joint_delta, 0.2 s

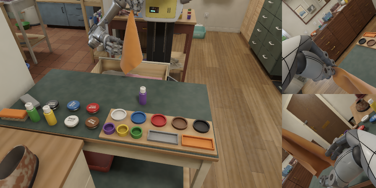R joints 11 42 -11 106 -91 25 -135, 606 -168 963, 22 97 -8, 97 -22 0, 48, tips 13 19 134, 25 83 135, 6 83 135, -11 83 131. L joints 127 6 -99 64 100 -116 133, 638 -94 1152, 6 25 -97, -41 -88 -26, 0, tips 19 -51 133, 28 -57 137, 6 -46 132, -11 -51 131. Torso joints 651. Base. Camera 1506 62 1376, -77 -11 -63, -15 99 0

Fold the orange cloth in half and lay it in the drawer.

R493504504528400484617498t500501500i500499500m500499500r500499500 L500499500499500499500500t503473486i493521491m500503498r500499500 B500500500
